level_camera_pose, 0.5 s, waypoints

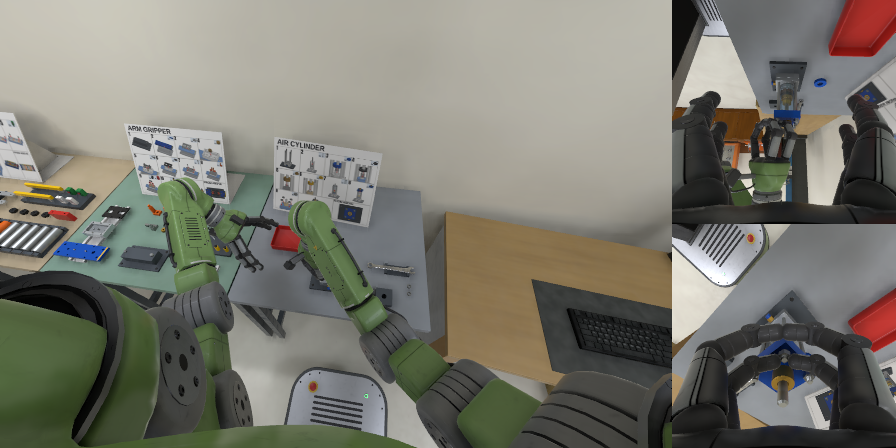R -57 683 327, 0 100 0, -67 -1 75, 0, tips 18 -6 130, 18 5 129, -18 12 131, -18 -12 131. L -216 634 379, 64 76 -10, 15 0 99, 126, tips 18 74 147, 18 -74 147, -18 -74 147, -18 74 147. Base. Camera 835, 0 81 59, 100 0 0
R486671332500600500433499575000t500500500i500500500m500500500r500500500 L446658345564576490515500599126t500500500i500500500m500500500r500500500 B500500500

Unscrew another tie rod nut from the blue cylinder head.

R487671331500600500408500540000t500508495i500487492m500482489r500518489
